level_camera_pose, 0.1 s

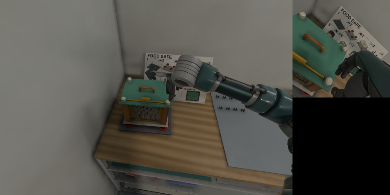R 103 427 426, 0 100 0, 6 0 100, 26, tips 15 22 125, 23 63 126, 6 64 126, -10 40 66, -21 39 59. Base. Head -5 46. Camera 713, 0 72 69, 100 0 0
R526607357500600500506500600026t500500500i500500500m500500500r500500500l500500500 B500500500 E500500

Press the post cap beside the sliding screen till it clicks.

R524610358500600500506500600015t500506499i500492499m500494499
